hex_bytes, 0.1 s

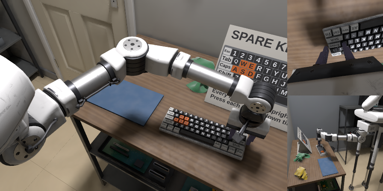R 284 708 417, 3 100 6, -90 0 43, 44. Base. Camera 1571, -4 75 66, 100 5 0

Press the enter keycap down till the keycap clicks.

8268047D781087880081B800800800
